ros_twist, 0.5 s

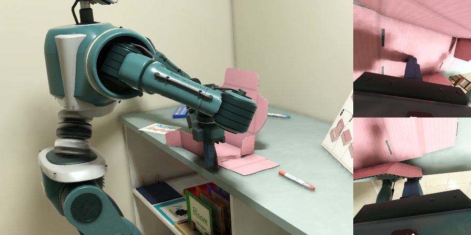R 307 -154 830, 0 7 -100, 8 -99 -7, 0. L 403 37 816, 3 -43 -90, 7 -90 43, 0. Base. Camera -323 -1408 1338, 38 89 -25, 91 -41 -8

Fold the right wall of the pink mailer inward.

right_twist: {linear: {x: 0.075, y: -0.023, z: -0.003}, angular: {x: 0.00, y: 0.00, z: 0.00}}
right_gripper: {position: 0.000}
left_twist: {linear: {x: 0.000, y: 0.000, z: 0.000}, angular: {x: 0.00, y: 0.00, z: 0.00}}
left_gripper: {position: 0.000}
cmd_vel: {linear: {x: 0.000, y: 0.000}, angular: {z: 0.000}}
